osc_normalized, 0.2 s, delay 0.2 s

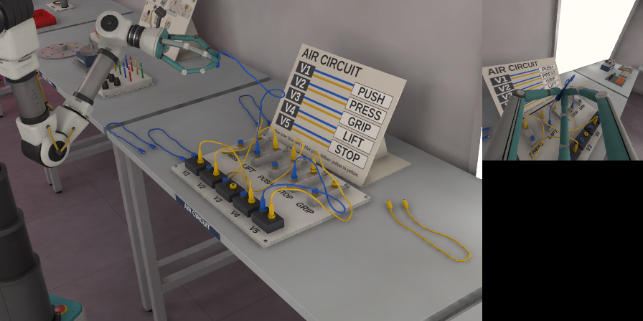R 359 -553 327, 18 -94 -29, -93 -7 -35, 5, tips 0 -11 198, 6 5 197, -2 7 197. Base. Camera -1042 -1351 902, 78 41 -48, 43 -90 -7

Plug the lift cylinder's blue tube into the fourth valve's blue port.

[-0.201, -0.168, -0.140, -0.068, 0.055, 0.137, 0.85, 0.000, 0.000, 0.000, 0.000, 0.000, 0.000, 0.000, 0.000, 0.000, 0.000, 0.000, 0.000]
